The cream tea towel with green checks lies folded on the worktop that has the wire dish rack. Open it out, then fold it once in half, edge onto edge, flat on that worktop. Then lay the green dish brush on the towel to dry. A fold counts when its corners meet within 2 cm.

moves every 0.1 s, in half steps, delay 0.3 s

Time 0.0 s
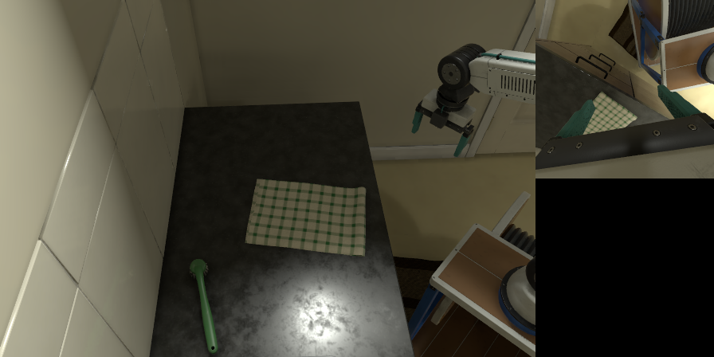C551 R598715455500600500572500431110

hold
R496504500499498502500
R490510501497496501500
R480520502495494501500
R469528500491492504500
R461536500490490506500
R456540499487486506500
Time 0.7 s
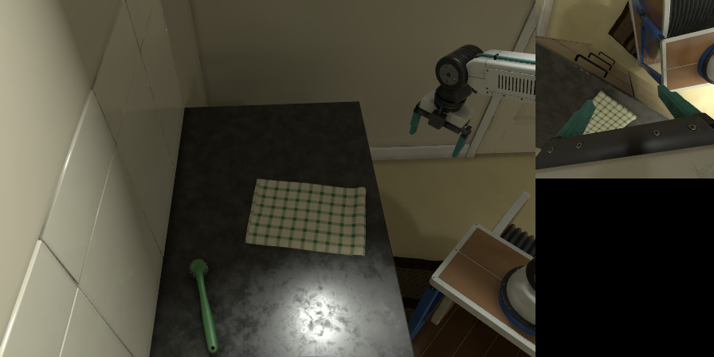C551 R596718455499600498574499433110

R453542500486484508500
R453544500486486508500
R453544500486486508500
R454546503486484508500
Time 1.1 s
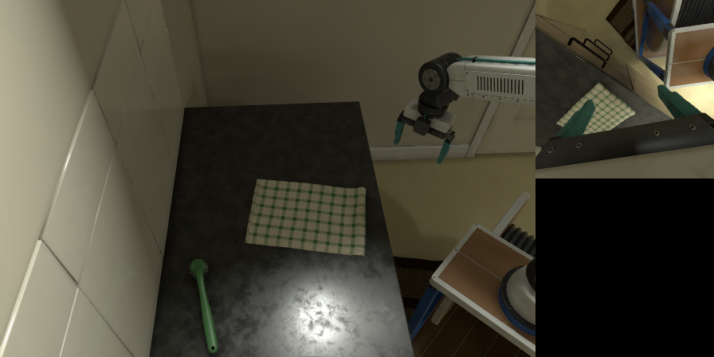C551 R586726455496599488581496441110

R455546501486484508500
R455548501486486508500
R453546500486486508500
R452546502486484508500
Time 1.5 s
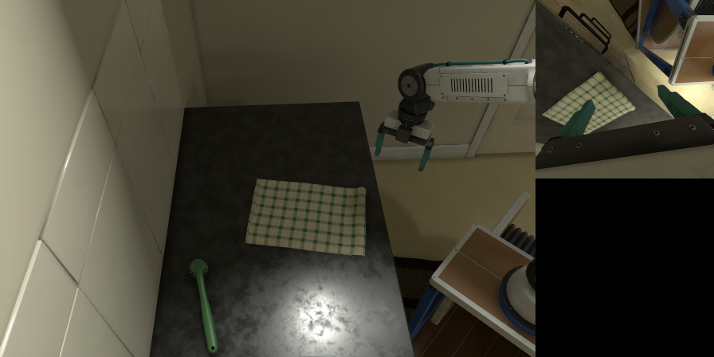C551 R576737455492597476587495451110

R454546503486484508500
R458548500484486507500
R459548499484486507500
R453544500486486508500
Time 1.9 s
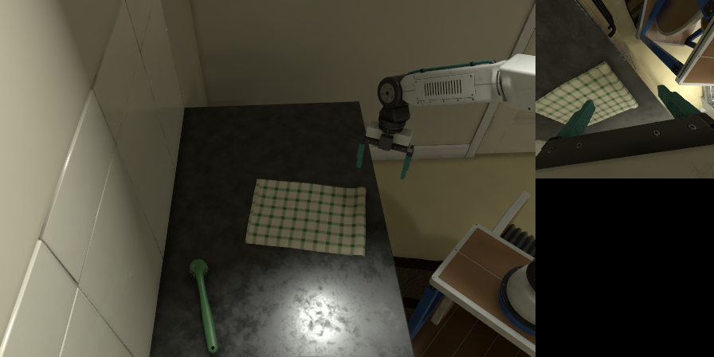C551 R565747456491593465593495463110

R453542500486486508500
R457544502486484508500
R459542503486486508500
R464536502489488507500
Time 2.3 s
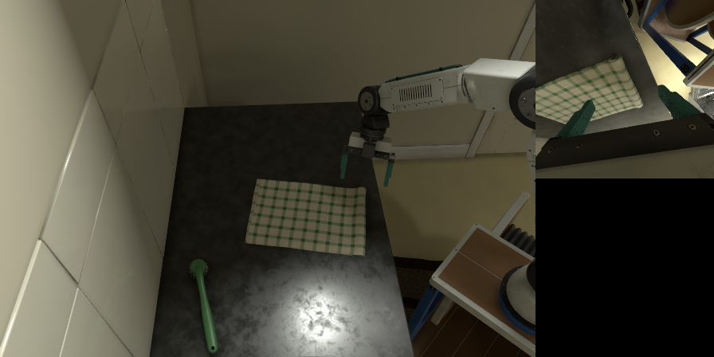C551 R554758455491587452597497476110

R474526501492492505500
R481518500493494503500
R490512501
hold
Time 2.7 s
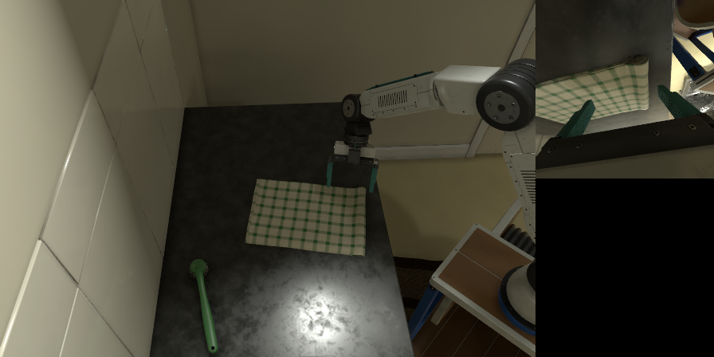C551 R548765456491583445599499483110

R500500500
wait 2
R496500500502500501500
R489500498504500500500
R480498498508500498500
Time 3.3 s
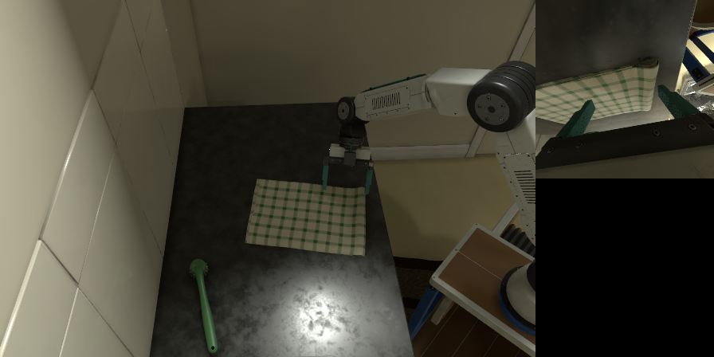C551 R546767456492582444599500485110

R470498499513500498500
R457498498517500499500
R450498498523500497500
R448498497523500497500
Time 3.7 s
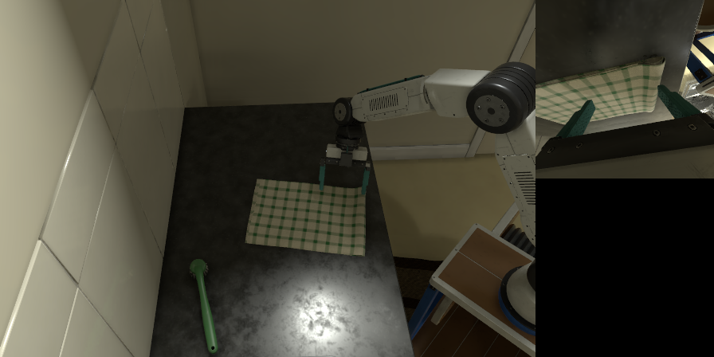C551 R542767456492586449599500485110

R449498500523500497500
R452498499523500497500
R453500497524500498500
R452500499525498496500
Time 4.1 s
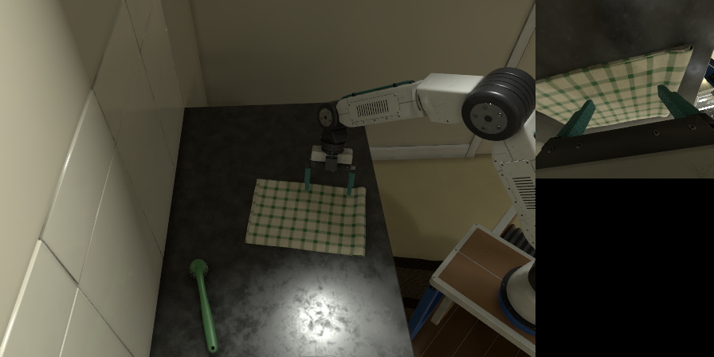C551 R529766456495594466599500485110

R453500500524498495500
R455504501523500497500
R455510501522500499500
R460518502520500498500
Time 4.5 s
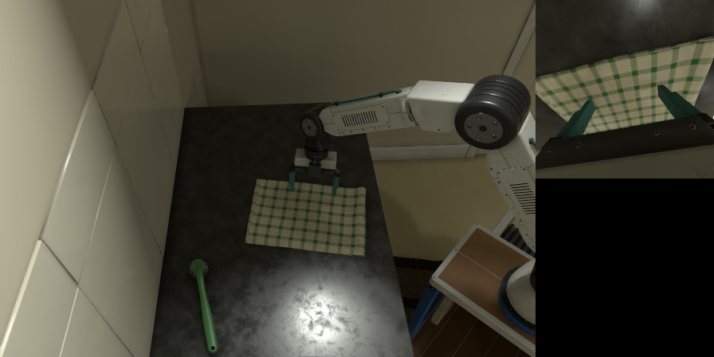C551 R520766455498598481599500486110

R467524501515500498500
R475522504512500500500
R485516502509500501500
R490508501
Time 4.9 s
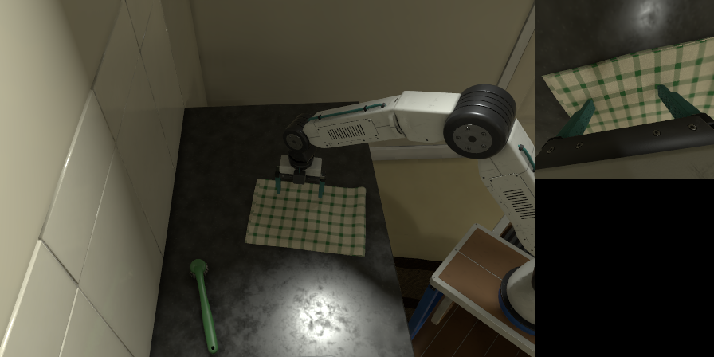C551 R511770456499600496599500486110

R496502500503500499500
hold
hold
hold
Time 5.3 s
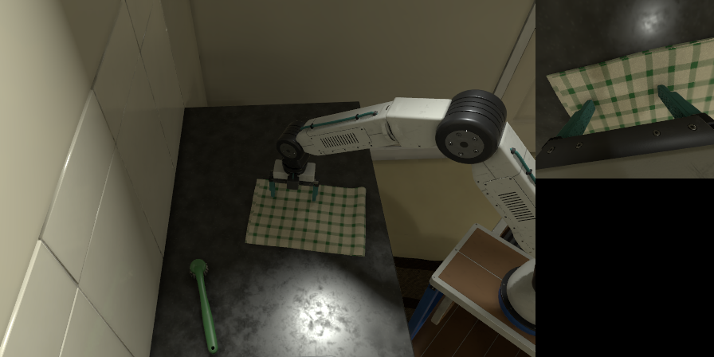C551 R509772456500600500599500486110

hold
R500504500
R500506500
R500506500
R502504501
R502504501
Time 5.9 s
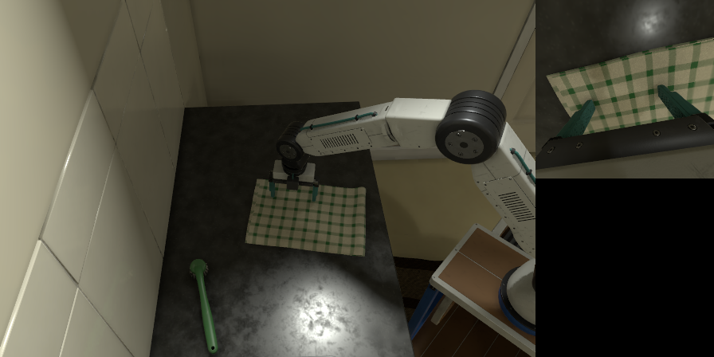C551 R509773456500600500599500486110

R500504500
R500506500
R500506500
R501506498
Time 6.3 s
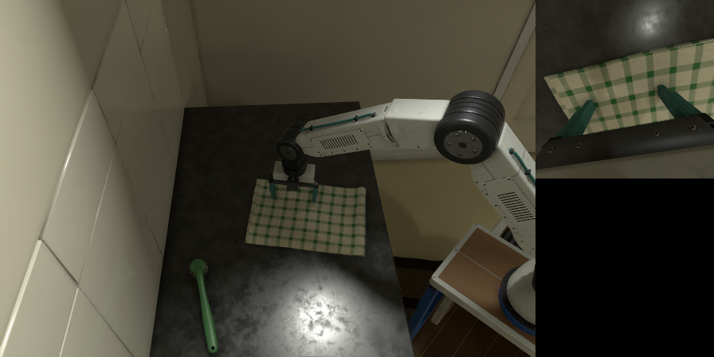C551 R509774456500600500599500486110

hold
hold
R500504500
R501506503500502500500
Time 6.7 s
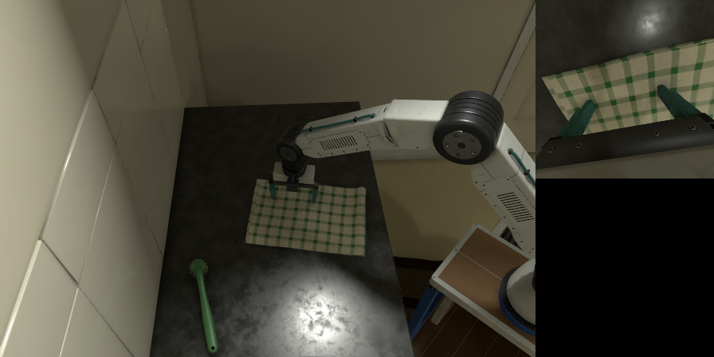C551 R509775456500600500599500486110

R502506508500506500500
R502504513500508500500
R502506515499508502500
R504506516499510502500
R505506519500512500500
R505504519500510500500
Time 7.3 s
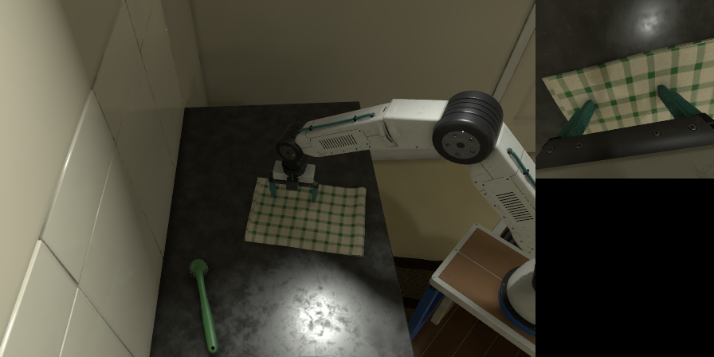C551 R509775458500600500598500482110

R507504520500510500500
R507506520502512501500
R507506520502512501500
R506504517500510500500
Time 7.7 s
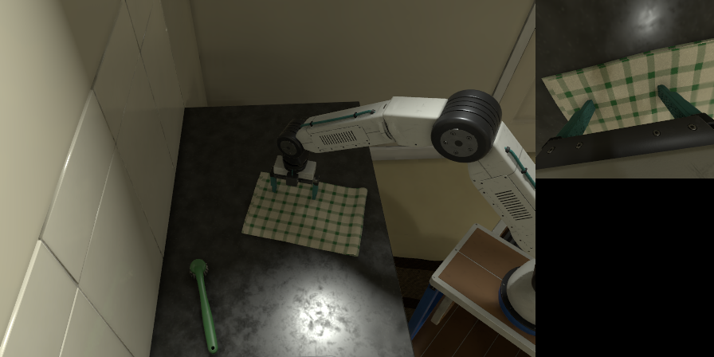C551 R510775462500600499597500474110

R503504514500506500500
hold
hold
hold
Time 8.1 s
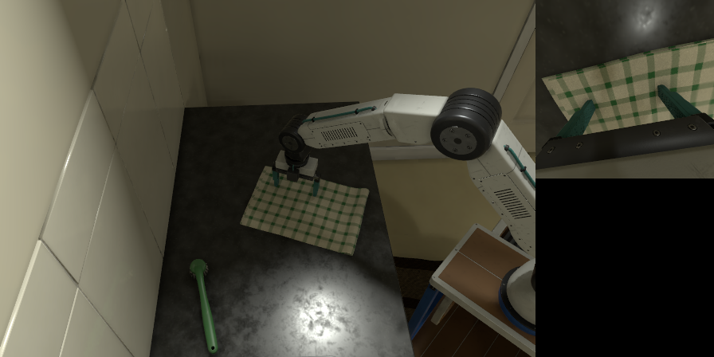C551 R511775466500600499594500466110

R502504501500502500500
R503506507500504500500
R504506512500506500500
R509506517500510500500
R510506522502514501500
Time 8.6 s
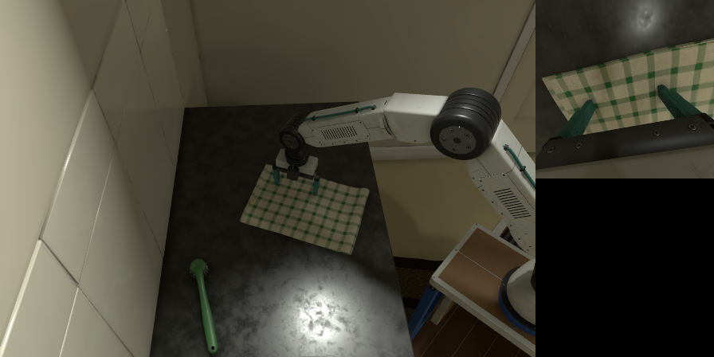C551 R511775466500600499594500465110

R512506526502516501500
R514506527501516498500
R516506528500518500500
R516506528500518500500
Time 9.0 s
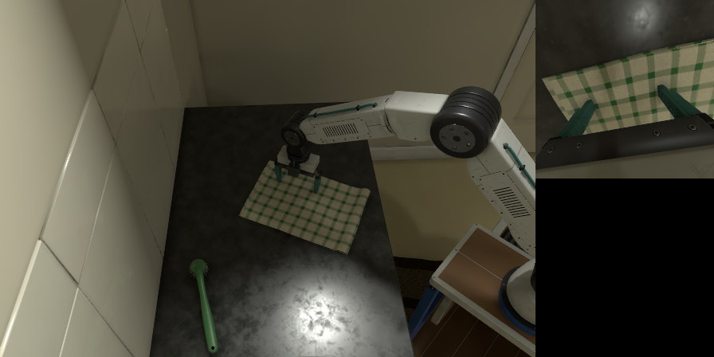C551 R513775470499600500590501457110

R518506529500518500500
R519506527500518500500
R521506527501518498500
R521506524501518498500
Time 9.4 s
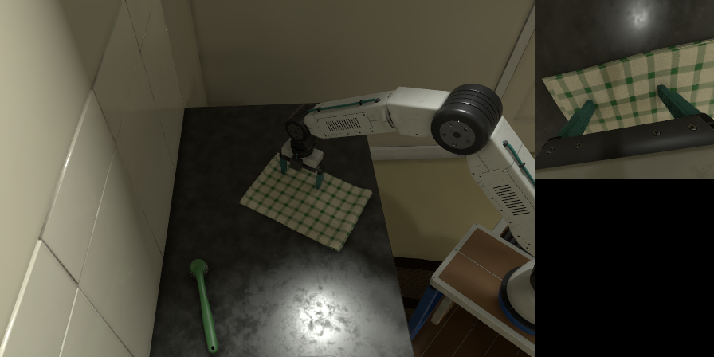C551 R516775476500600499584500445110

R521506524500518500500
R522506525500518500500
R523506523500518500500
R524506522501518498500
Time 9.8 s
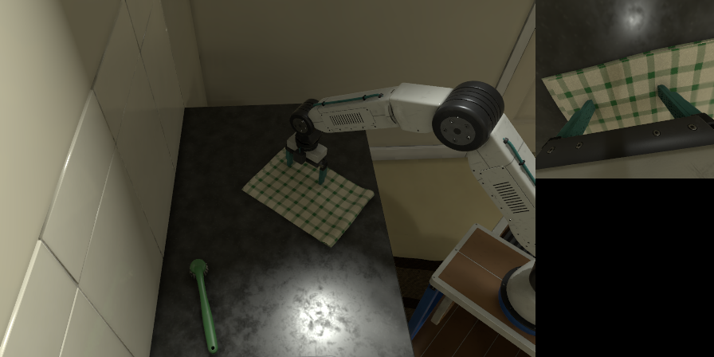C551 R520775481500600500575500434110

R524506522501518498500
R524506522500518500500
R527506521500518500500
R528506519501518498500
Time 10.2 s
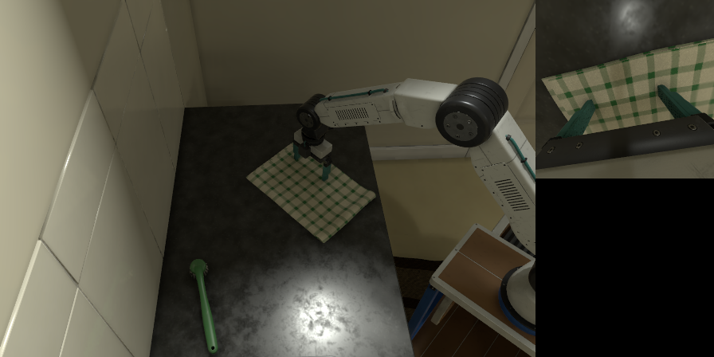C551 R524775486500600500566500424110

R526506518501518498500
R527506516500518500500
R529506515500518500500
R530506516500518500500
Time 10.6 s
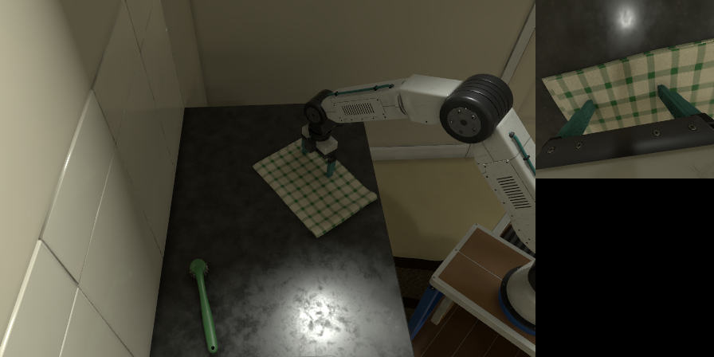C551 R530775491500600500555500416110

R530506516501518498500
R531504514501518498500
R531506511500518500500
R531506511500518500500
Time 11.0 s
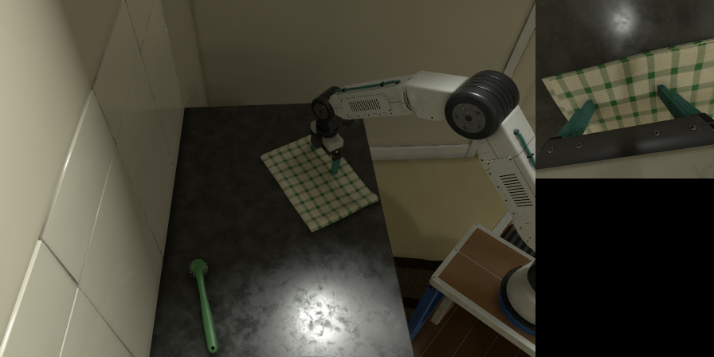C551 R536775494499600500542500409110

R531506511501518498500
R532506510501518498500
R533504508500518500500
R533506508500518500500
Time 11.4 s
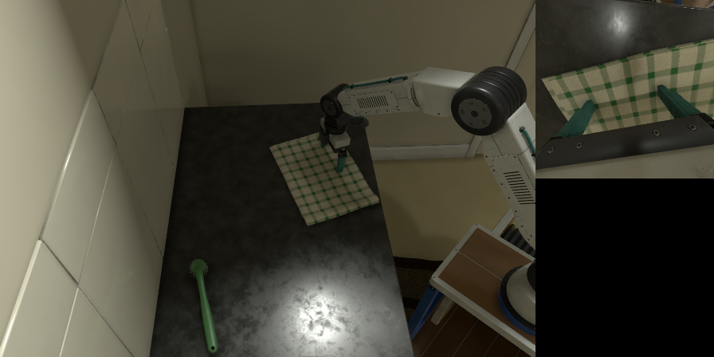C551 R542775496499600500530500405110

R532506505498518499500
R532504505499516497500
R530506504501516498500
R527506502500514500500
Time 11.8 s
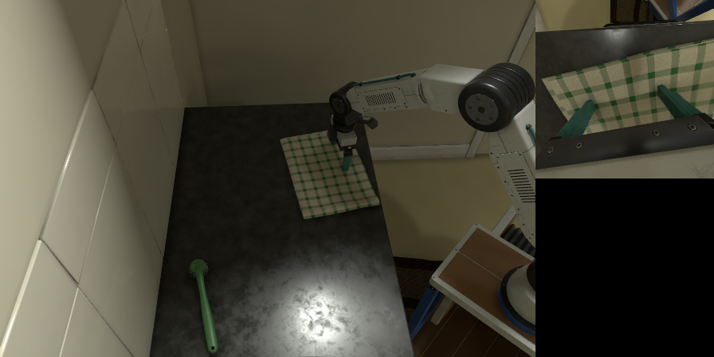C551 R548775498499600500516500401110

R521504501500512500500
R516504500498508499500
hold
hold
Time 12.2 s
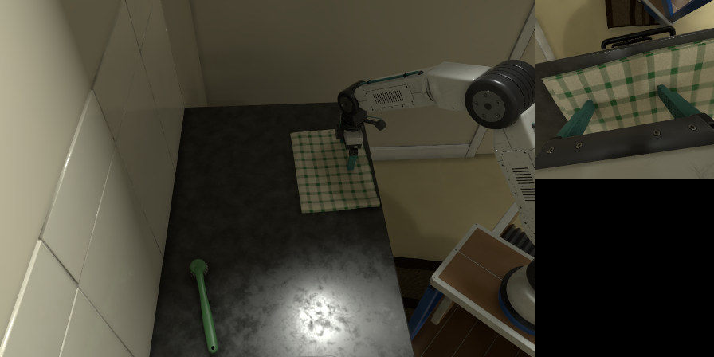C551 R554775499499600500504500400110

hold
R500500500500500500500
R503496499
R505494499501502498500
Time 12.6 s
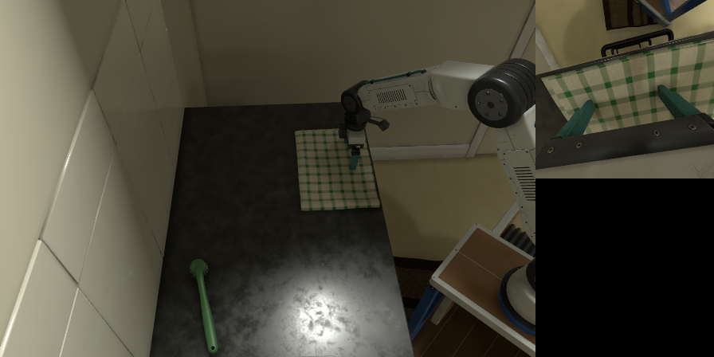C551 R555775499499600500503500400110

R503490499
R501488498
R500492500
R500496500
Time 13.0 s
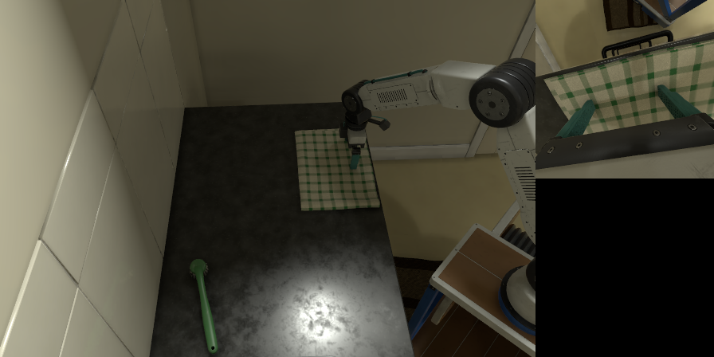C551 R556773499500600500502500400110

hold
hold
R495500504501500498460
R488498509501500498460
R478494513500500500460
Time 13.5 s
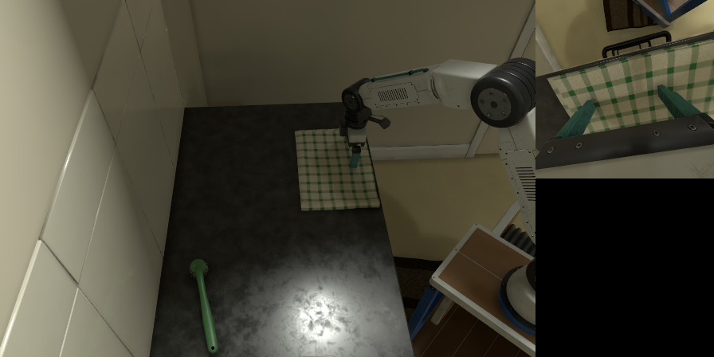C551 R556772499500600500502500400110

R472492516
R464496521498500499460
R461498526
R460500528
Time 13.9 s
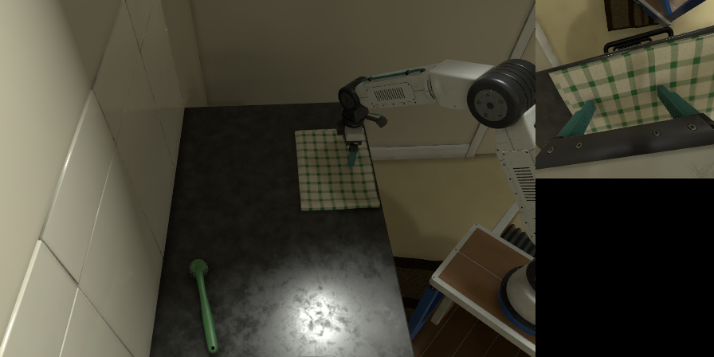C551 R552771501501600501502501400077

R460500528
R459502527
R459502527
R461506526
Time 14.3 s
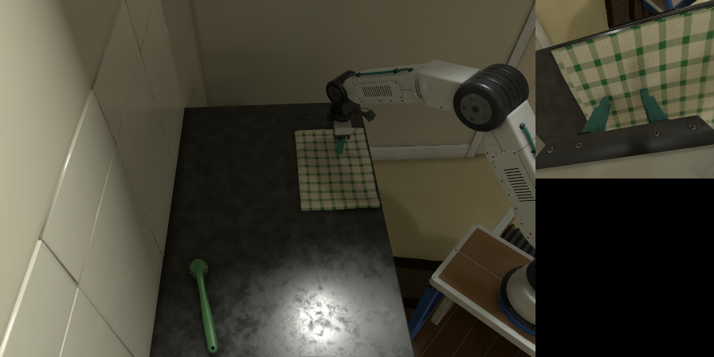C551 R544771507501600500502500400053

R462506524
R464506521
R469506517
R477504512502498501500
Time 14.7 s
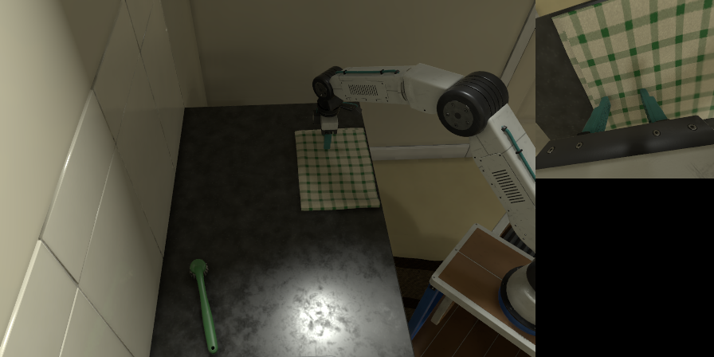C551 R534772513501600500502500400053

R484502507
R493502503
hold
hold
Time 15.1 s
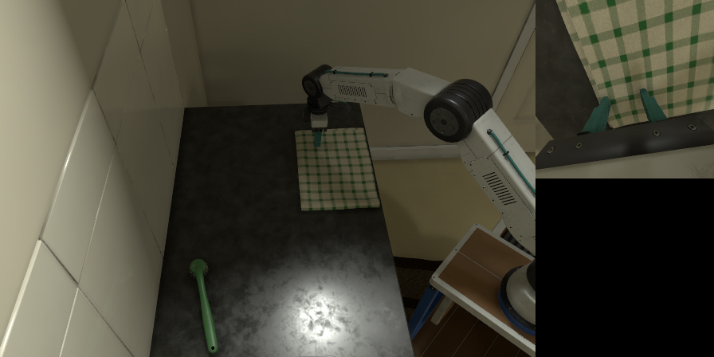C551 R529773516501600500503500400053

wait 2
R499500502
hold
R500502500
hold
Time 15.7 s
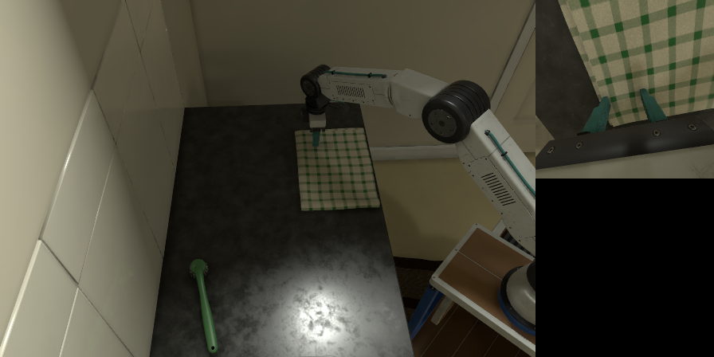C551 R528773516501600500503500400053

R502500501
R502500501
R503500499
hold
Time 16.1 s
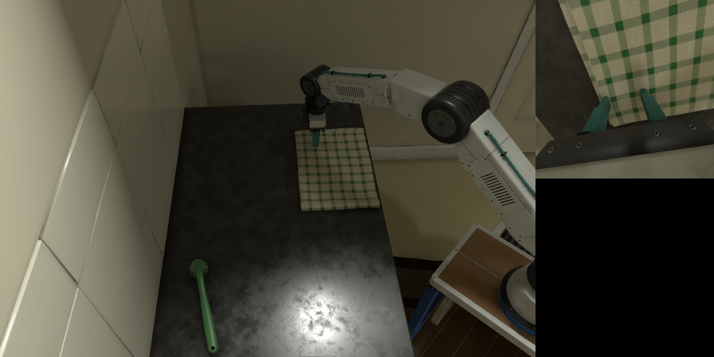C551 R528773516501600500503500400053

R501500498
hold
R500500500
hold
hold
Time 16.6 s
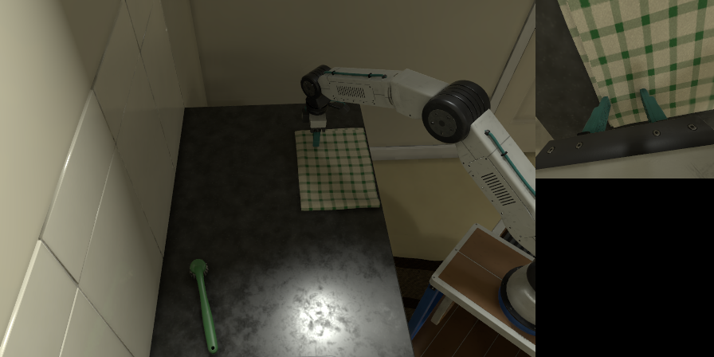C551 R528774516501600500503500400053

hold
R500500500
hold
hold
R502502501
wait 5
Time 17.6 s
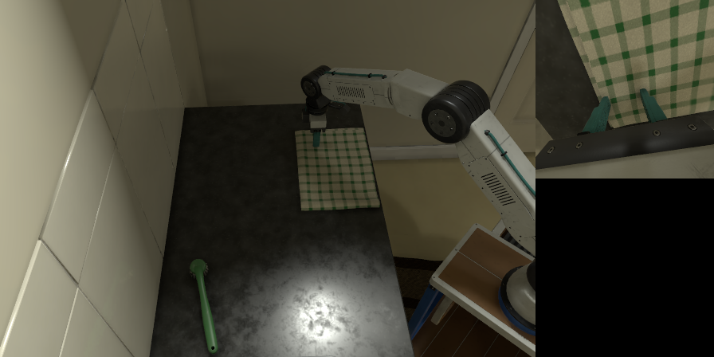C551 R528774516501600500503500400052

hold
hold
hold
R500500500500500500497
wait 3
R501500498500500500497
hold
R500500500500500500497
hold
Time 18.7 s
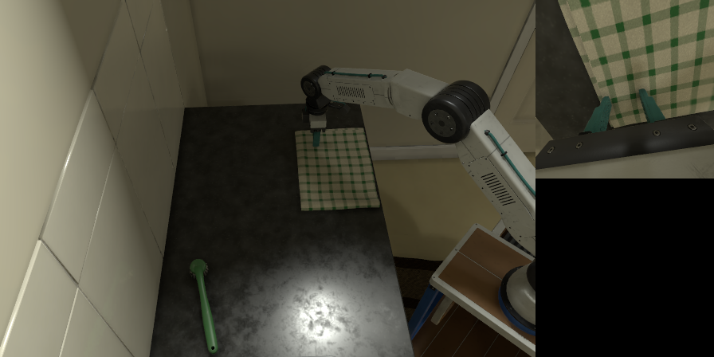C551 R528774516501600500503500400047

R500500500499500502497
hold
R500500500498500499497
hold
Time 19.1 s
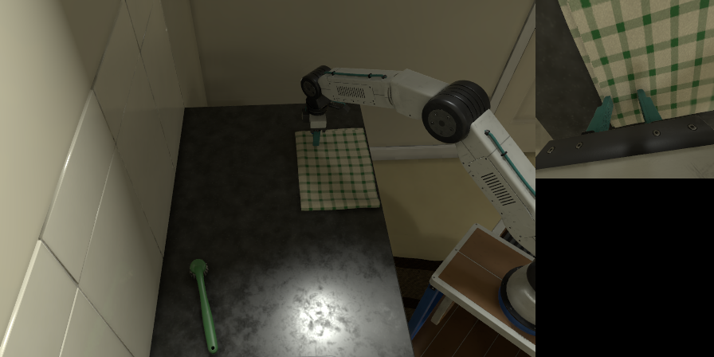C551 R528774516500600500503500400041

hold
hold
hold
hold
